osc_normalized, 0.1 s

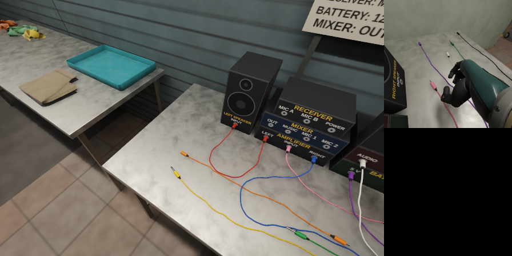R 161 -765 81, 10 -51 -85, -98 -19 -1, 13, tips 17 27 106, 18 67 108, 6 44 74, -10 40 66, -22 39 59. Base. Camera 128 -11 651, 67 -3 -74, -5 -100 0

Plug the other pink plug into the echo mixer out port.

[0.013, -0.037, -0.081, 0.001, -0.002, -0.031, 0.73, 0.000, 0.000, 0.000, 0.000, 0.000, 0.000, 0.000, 0.000, 0.000, 0.000, 0.000, 0.000, 0.000, 0.000, 0.000, 0.000, 0.000, 0.000]
